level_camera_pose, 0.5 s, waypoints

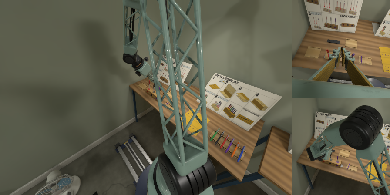R 59 480 769, 47 79 39, 63 0 -77, 4. Camera 684, 0 67 74, 100 0 0
R515620442547579539563500423004

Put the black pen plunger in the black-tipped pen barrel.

R515621442547579538563500423000
